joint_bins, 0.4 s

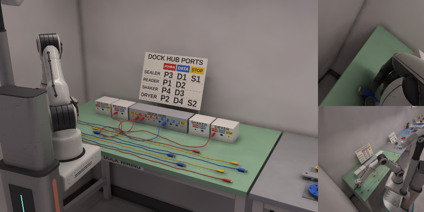R joints -45 32 105 -71 39 93, 569 377 1, 0 0 -100, 99 -14 0, 0, tips 24 51 154, 26 82 157, 9 62 97, -14 57 87, -30 57 78. Torso joints 521. Base. Camera -1094 -929 831, 87 36 -35, 38 -93 -1

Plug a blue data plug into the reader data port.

128 126 128 131 130 125 1 128 128 128 128 128 128 128 128 123 128 129 125 127 129 124 128 128 128 128
